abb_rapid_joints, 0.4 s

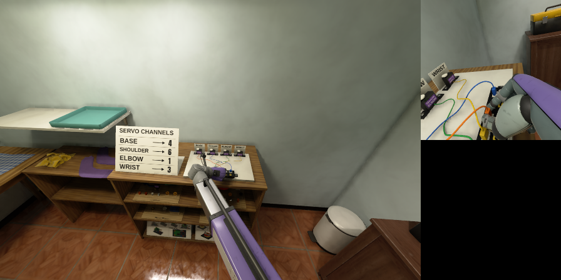R joints -41 87 139 -57 -79 151, 692 314 55, 76 10 -64, 9 -99 -4, 0, tips 15 40 122, 16 62 122, 7 33 70, -8 29 64, -17 31 57. Torso joints 555. Base. Camera 41 196 705, 81 23 -55, 27 -96 0
MoveAbsJ [-40.7,87.5,139.5,-57.4,-79.1,151.3], vmax, fine, tool0;
g_MoveTo 0.0;
Set_thumb [15.0,40.4,121.6];
Set_index [15.7,62.4,122.2];
Set_middle [7.1,32.9,70.4];
Set_ring [-7.8,28.9,64.4];
Set_little [-17.1,30.8,57.1];
Set_torso [555.0];
Set_base [0.0,0.0,0.0];

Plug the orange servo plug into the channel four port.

MoveAbsJ [-40.7,87.4,139.9,-57.3,-79.0,151.3], vmax, fine, tool0;
Set_thumb [18.0,69.4,105.6];
Set_index [21.7,31.4,109.2];
Set_middle [7.1,32.3,69.8];
Set_ring [-8.6,29.5,63.6];
Set_little [-16.4,30.9,58.2];
Set_base [-0.1,0.0,0.0];
